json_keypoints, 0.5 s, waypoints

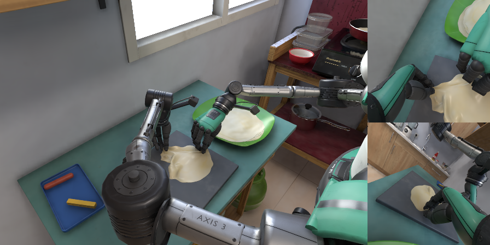R 471 -44 31, 0 37 -93, 0 93 37, 0, tips 15 40 124, 21 53 126, 4 52 125, -13 47 121, -28 49 109. L 574 37 34, -26 16 -95, -82 48 31, 0, tips 16 -39 126, 21 -52 126, 4 -48 126, -12 -47 122, -27 -49 110. Base. Camera 150 411 611, 51 -57 -65, -74 -67 0
{"right": {"points": [471.3, -88.1, 142.3, 470.8, -52.9, 27.1, 470.7, -34.4, 34.5], "thumb": [14.9, 39.8, 124.4], "index": [21.0, 52.9, 126.3], "middle": [4.0, 51.7, 125.4], "ring": [-12.6, 46.9, 121.3], "little": [-27.8, 49.3, 109.4]}, "left": {"points": [606.0, 18.8, 148.1, 566.3, 42.3, 36.9, 582.7, 32.7, 30.8], "thumb": [16.3, -39.1, 125.6], "index": [21.3, -52.4, 126.3], "middle": [4.0, -48.2, 126.1], "ring": [-12.2, -47.1, 121.7], "little": [-27.3, -48.9, 109.6]}, "base": [0.0, 0.0, 0.000]}

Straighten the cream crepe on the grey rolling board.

{"right": {"points": [472.5, -89.3, 140.7, 472.2, -54.2, 25.5, 472.3, -35.6, 32.9], "thumb": [15.8, 48.3, 122.1], "index": [20.5, 47.5, 124.0], "middle": [4.2, 50.6, 124.9], "ring": [-12.4, 47.2, 120.9], "little": [-27.8, 49.2, 109.4]}, "left": {"points": [607.4, 17.8, 146.2, 567.3, 41.2, 35.0, 583.8, 31.6, 28.9], "thumb": [15.7, -49.0, 122.3], "index": [20.6, -46.2, 123.9], "middle": [4.2, -46.4, 124.7], "ring": [-12.7, -48.6, 121.7], "little": [-27.8, -50.4, 109.6]}, "base": [0.1, 0.0, 0.000]}
